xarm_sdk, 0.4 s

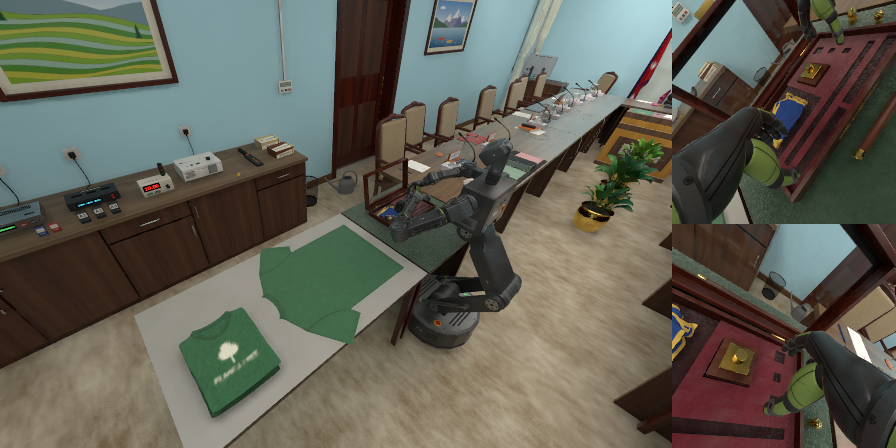R 508 -132 88, 3 1 -100, 98 -21 3, 85, tips 15 -3 125, 24 97 125, 6 97 125, -10 40 66, -22 39 59. L 395 135 104, 0 -1 -100, -91 42 0, 56, tips 15 -11 124, 21 -83 125, 4 -82 125, -12 -83 122, -28 -85 109. Base. Camera -379 1450 1147, 57 -54 -62, -66 -75 4
right.set_servo_cartesian([507.9, -131.8, 88.3, 178.5, -0.7, 77.8])
right.set_gripper_position(756)
right.move_thumb(15.0, -3.2, 124.5)
right.move_index(23.9, 97.2, 125.5)
right.move_middle(6.2, 97.2, 125.5)
right.move_ring(-9.8, 40.2, 65.9)
right.move_little(-21.7, 39.4, 59.1)
left.set_servo_cartesian([395.1, 135.3, 104.1, -179.8, -0.3, -114.6])
left.set_gripper_position(496)
left.move_thumb(15.4, -11.3, 124.1)
left.move_index(20.8, -82.5, 125.1)
left.move_middle(3.9, -82.1, 125.3)
left.move_ring(-12.2, -82.8, 121.9)
left.move_little(-27.9, -85.1, 109.3)
base.move(0.0, 0.0, 0.0)

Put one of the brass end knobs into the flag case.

right.set_servo_cartesian([481.4, -209.6, 88.3, 179.8, -0.2, 70.3])
right.set_gripper_position(758)
right.move_thumb(14.9, -3.2, 124.5)
right.move_index(23.8, 97.3, 125.4)
right.move_middle(6.2, 97.4, 125.5)
right.move_ring(-9.8, 40.3, 65.7)
right.move_little(-21.5, 39.5, 59.1)
left.set_servo_cartesian([395.2, 135.3, 104.1, -179.9, -0.3, -114.6])
left.set_gripper_position(493)
left.move_thumb(15.5, -11.4, 124.1)
left.move_index(20.8, -82.7, 125.1)
left.move_middle(3.9, -82.6, 125.3)
left.move_ring(-12.2, -83.0, 121.9)
left.move_little(-27.7, -85.4, 108.9)
